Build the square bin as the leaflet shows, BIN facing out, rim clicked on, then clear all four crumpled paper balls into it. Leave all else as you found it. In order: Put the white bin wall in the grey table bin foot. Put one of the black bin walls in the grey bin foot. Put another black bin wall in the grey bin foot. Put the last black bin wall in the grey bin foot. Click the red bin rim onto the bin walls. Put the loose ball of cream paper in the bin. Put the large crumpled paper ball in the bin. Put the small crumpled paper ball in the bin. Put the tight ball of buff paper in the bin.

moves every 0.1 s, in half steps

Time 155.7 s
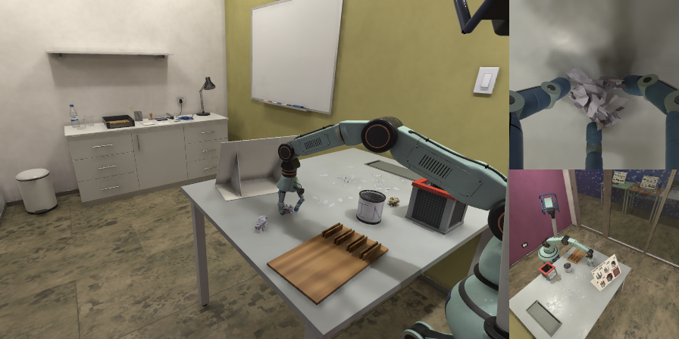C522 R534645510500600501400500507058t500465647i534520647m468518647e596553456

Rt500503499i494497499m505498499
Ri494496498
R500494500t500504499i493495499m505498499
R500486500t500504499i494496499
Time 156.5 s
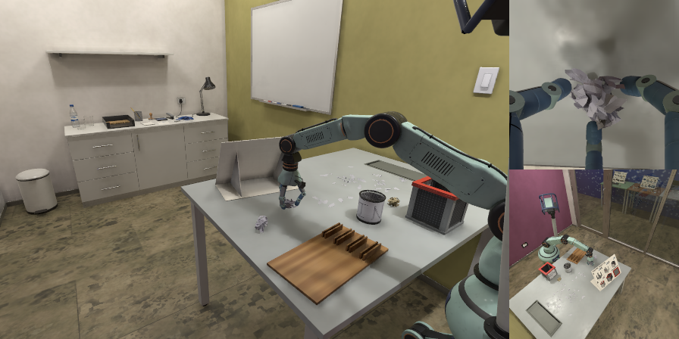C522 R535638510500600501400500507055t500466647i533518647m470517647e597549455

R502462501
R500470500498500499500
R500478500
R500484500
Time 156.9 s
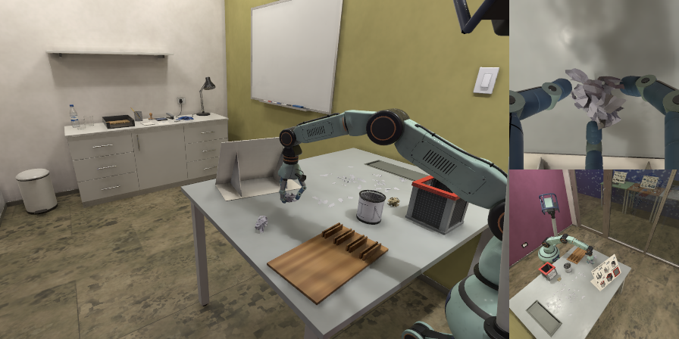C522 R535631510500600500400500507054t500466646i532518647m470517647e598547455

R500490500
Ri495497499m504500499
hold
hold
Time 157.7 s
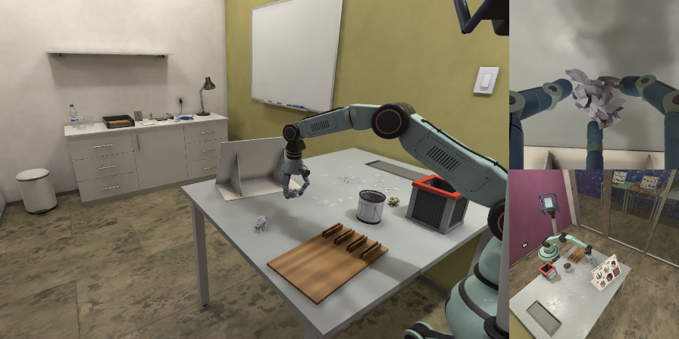C522 R539626509500600500400500507054t500467646i532518647m471518646e601542453

R541454496
R549446494
R560442492
R570446492
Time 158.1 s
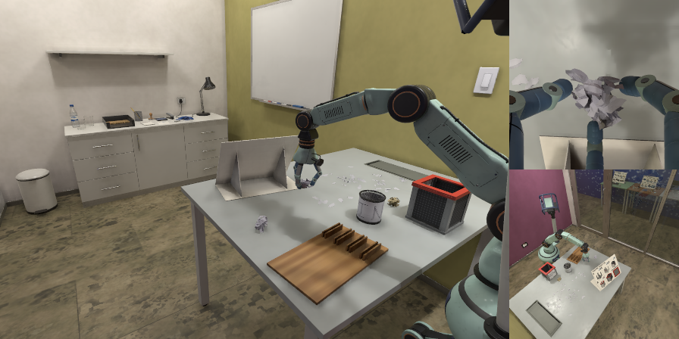C522 R551614508500600501400499507053t500467646i532518647m471518646e609529450

R581458494498502499500
R591470493500504500500
R595480491500504500500i494497498
R596484489498504499500
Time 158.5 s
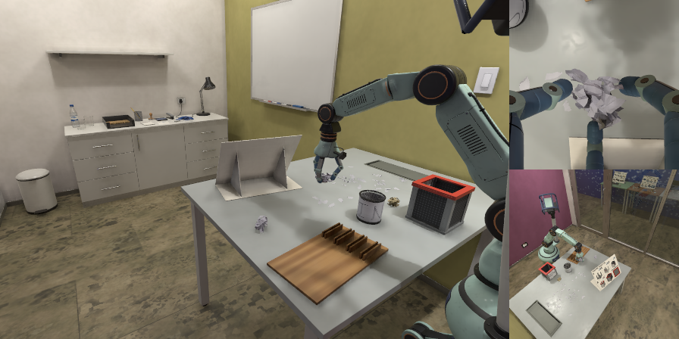C522 R571608506499600501401499510053t500467646i532518646m471518646e622516444

R598484491498504499500
R595486491499504497500i496498499m503499499
R594486493499504497500
R592486492498504499500
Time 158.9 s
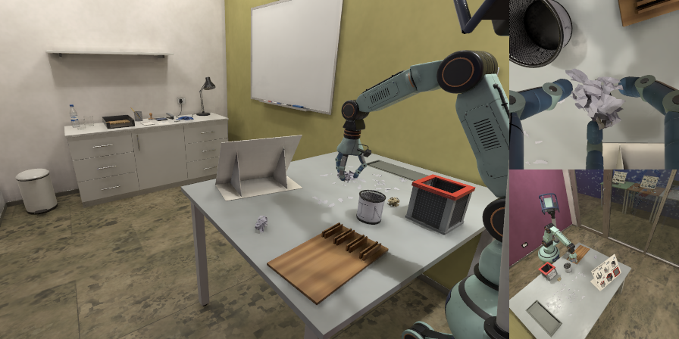C522 R592605504499600500401499513053t500467646i531517646m471518646e633508437

R594486488498504499500
R597484485499504497500
R597486488499504497500
R595488491501504498500
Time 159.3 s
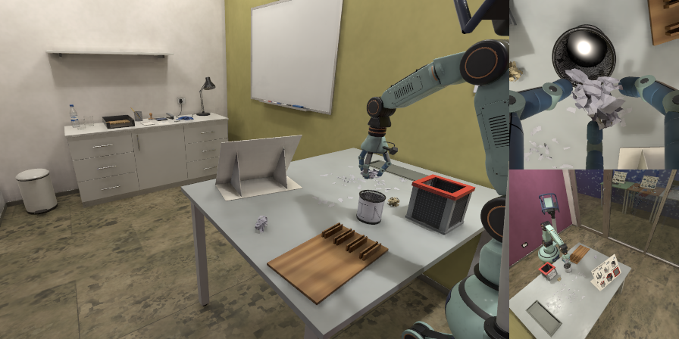C522 R613602502499600500401499516053t500467646i531517646m471518646e642502429

R595486494501504498500
R597486492498504499500
R597488492498504499500
R595490494499504497500
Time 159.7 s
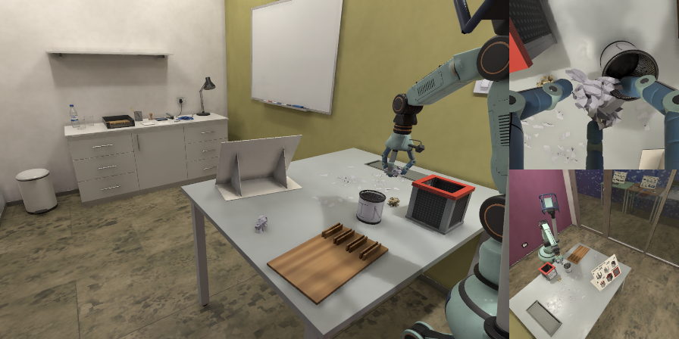C522 R635599500499600500402499519052t500467646i531517646m471518646e647499423

R592492492
R595492491
R597494492
R598498493i495498499m502498500
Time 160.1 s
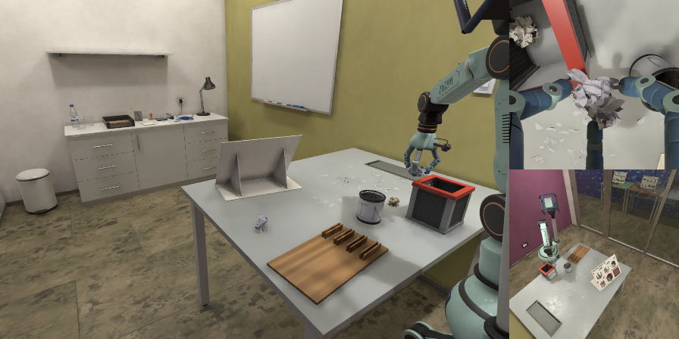C522 R656597498499600500402499520052t500467646i531517646m471518646e649498419

R598502491
R593504490
R580510491
R560518492
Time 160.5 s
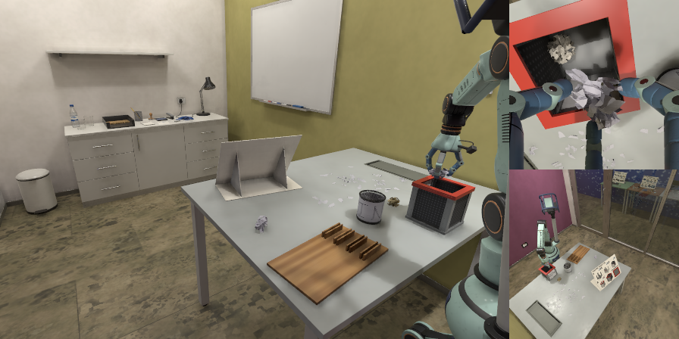C522 R675599496499600500402499520052t500467646i531518646m470517647e651498421

R539526495
R524532497
R510532499
R500526500
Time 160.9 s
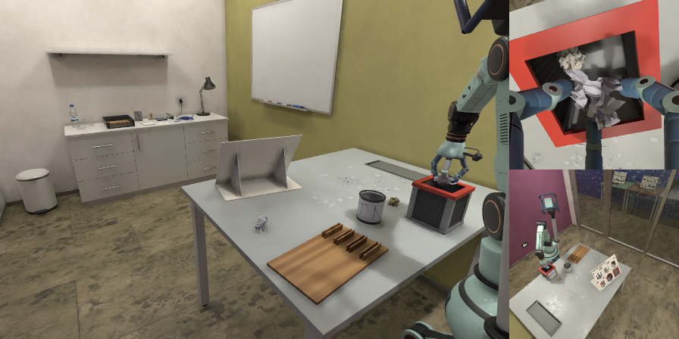C522 R679606495500600500402500520052t500467646i531518646m470517647e653499424

R497514501
Rm503500499
R500500500
hold
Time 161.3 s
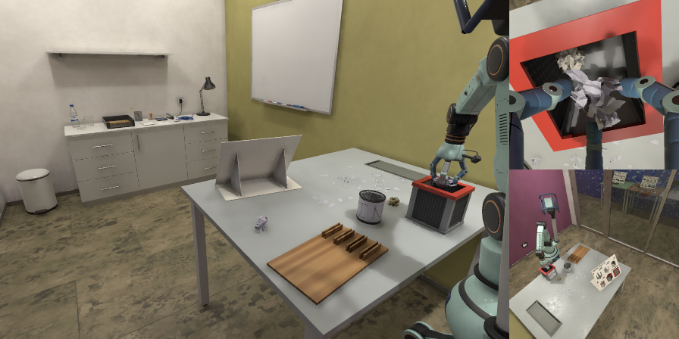C522 R679607495500600500402500520052t500467646i531518646m471517646e653499425

Rt500501500i497498500
Ri499499500m501500500
R502500501t500499500i501501500m499500500
Rt500497500i503502500m497502500
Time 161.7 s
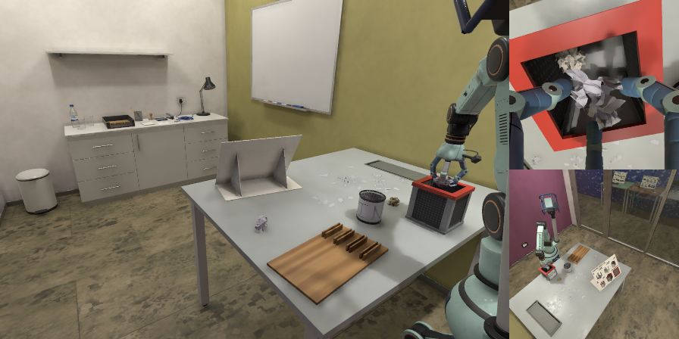C522 R679607495500600500402500520054t500466646i532518646m470517646e653499425

Rt500494500i504503500m495503500
Rt500490500i508504500m492505500
Ri505503500
hold
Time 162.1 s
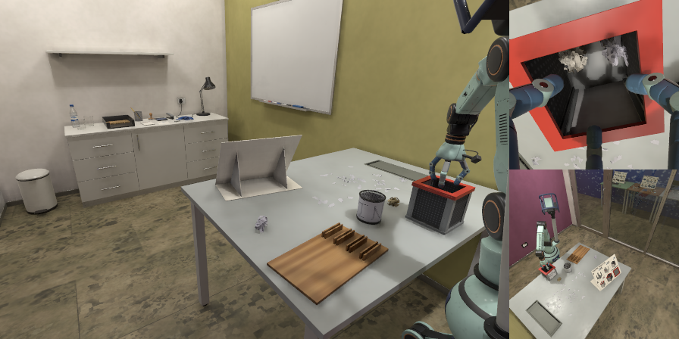C522 R679607495500600500402500520071t500457646i538522646m463522646e653499425

Rm498501500
hold
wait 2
R500486500t500488500i510506500m490506500
R497474501t500486500i512507500m488507500
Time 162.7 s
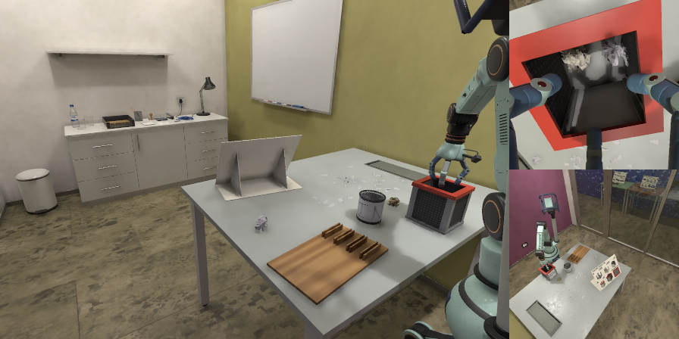C522 R679606495500600500402500520077t500454647i540523647m460523647e653499425

R483472501t500488500
R466476501500502500500
R446482502500504500500
R427490504500504500500
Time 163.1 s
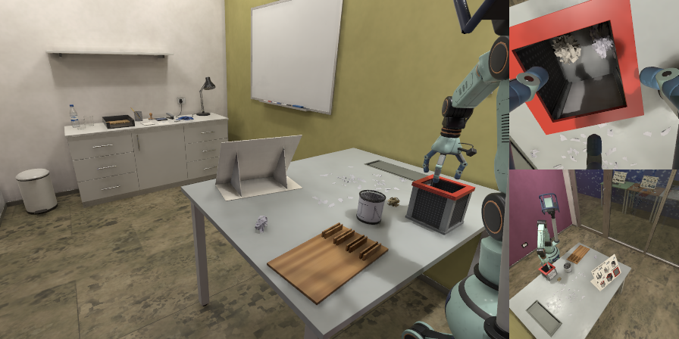C522 R672600495500600500402500521099t500442647i550529646m450529646e651498421

R411496508500506500500
R402500507499506502500m499500500
R396502508501506503500
R395504507501506503500
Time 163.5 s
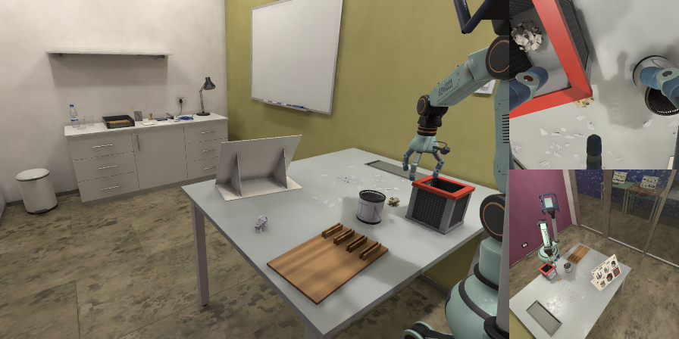C522 R651600497501600501403501526100t500442647i550529646m450529646e649498419

R393506501499506502500
R392508496499508502500
R397508492501508503500
R400508488501506503500
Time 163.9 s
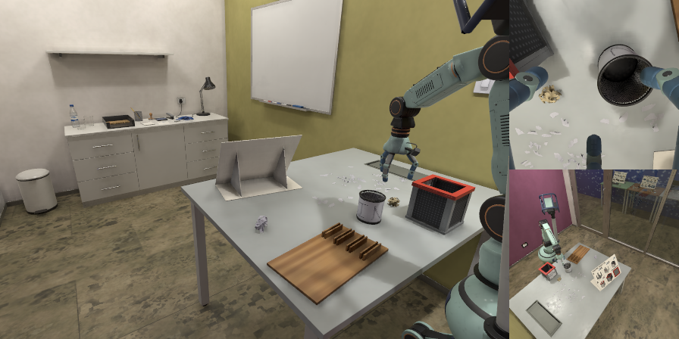C522 R627601496501600500405501531100t500442647i550529646m450529646e646499421

R398512487501506503500
R399514486501508503500
R395510485501508503500
R395508485499506502500
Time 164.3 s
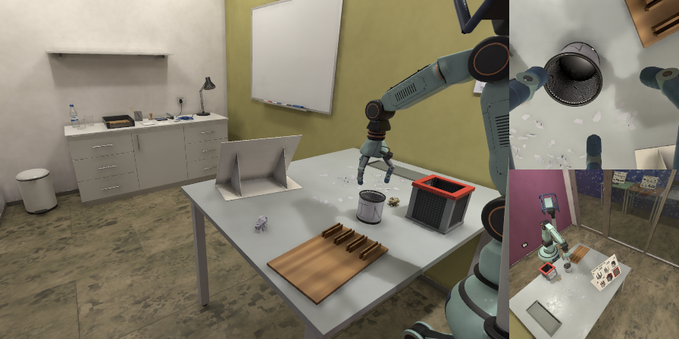C522 R604604493501600501407500536100t500442647i550529646m450529646e642501425

R395510488499506502500
R395514488499508502500
R397512489501508503500
R397512492501506503500
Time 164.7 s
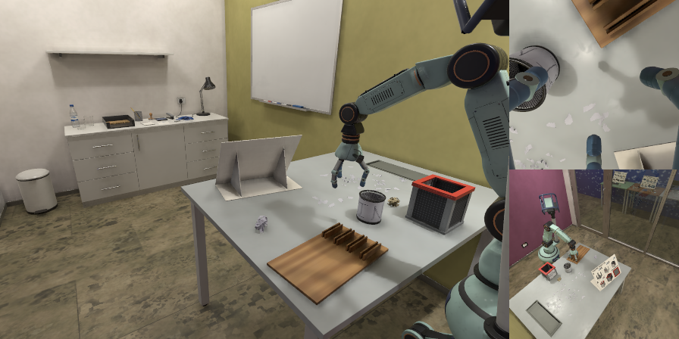C522 R581606490501600501409500541100t500442647i550529646m450529646e633505431

R393514491499506502500
R391514490499506502500
R394514490501506503500
R398514487501508503500
